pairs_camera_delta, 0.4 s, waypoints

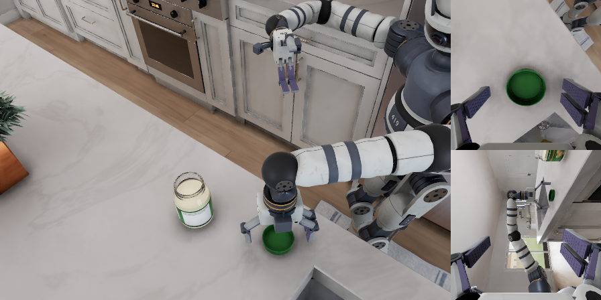R 173 -203 956, 8 74 -67, 9 66 74, 120. L 116 191 810, 8 66 74, 99 -11 -1, 120. Camera 762, -9 -66 -75

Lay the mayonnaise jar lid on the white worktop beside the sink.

R: position x=+0 y=+0 z=+0 | L: position x=+2 y=-33 z=-31 rotation rx=+0.5 ry=+0.1 rz=-0.1
